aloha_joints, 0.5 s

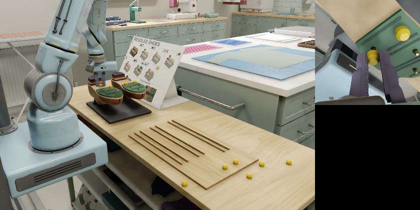R joints 1 25 50 136 -45 39 6, 318 216 903, -1 -1 -100, 87 -49 0, 15. Torso joints 480. Base. Camera -160 -842 1258, 55 75 -37, 80 -59 -1
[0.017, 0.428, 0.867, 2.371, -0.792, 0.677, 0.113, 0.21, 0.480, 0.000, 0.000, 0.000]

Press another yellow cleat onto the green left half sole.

[0.002, 0.440, 0.841, 2.382, -0.813, 0.650, 0.139, 0.00, 0.480, 0.000, 0.000, 0.000]
